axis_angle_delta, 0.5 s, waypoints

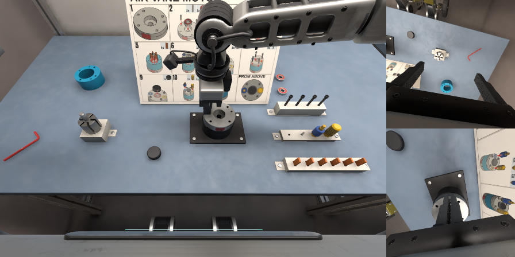R 402 -37 82, 1 -1 -100, 100 0 1, 3. L 324 331 303, 0 0 -100, 0 100 0, 110. Base. Head 0 57. Camera 110 0 438, 54 0 -84, 0 -100 0

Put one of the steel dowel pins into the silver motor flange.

right position: 0.1 0.0 0.0; gripper: 1.5
left position: 0.0 0.0 0.0
base: 0.0 0.0 0.0
head: 0.0 -0.1
